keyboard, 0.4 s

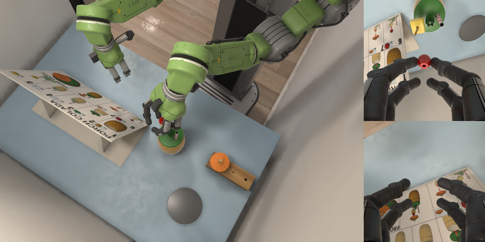R -203 841 435, 1 100 0, 60 -1 -80, 40, tips 18 -28 147, 18 28 147, -18 28 147, -18 -28 147. L -54 741 221, -31 92 -23, 57 -1 -82, 17, tips 18 16 147, 18 -17 147, -18 -13 146, -18 12 146. Base. Camera 1040, 2 96 29, 100 -2 0

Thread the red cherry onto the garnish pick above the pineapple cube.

L> a1 f5 w7 x16 thumb 0 -2 0 index 0 3 -1 middle 0 3 0 ring 0 -4 0
